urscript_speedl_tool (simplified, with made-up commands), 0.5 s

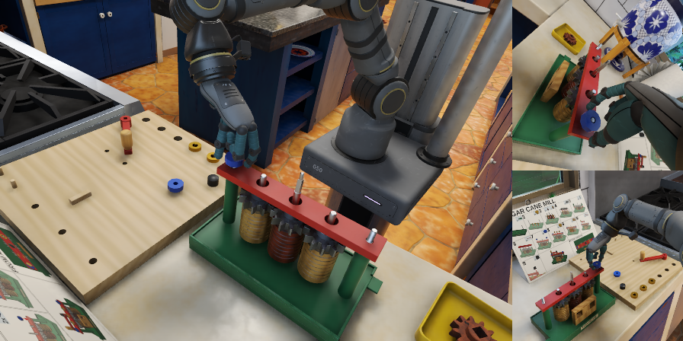R 2 307 428, 0 100 0, 54 0 -84, 15, tips -3 20 105, 26 58 105, 5 37 62. Base. Camera 471, 7 61 79, 99 -11 0

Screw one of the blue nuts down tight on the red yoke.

speedl(in_tool([0.000, 0.000, 0.000, 0.00, 0.00, 0.00]), a=5)
rq_move(255)
set_thumb([0.027, 0.018, 0.003])
set_index([-0.016, -0.023, -0.003])
set_middle([0.000, 0.000, 0.000])
set_base([0.000, 0.000, 0.000])
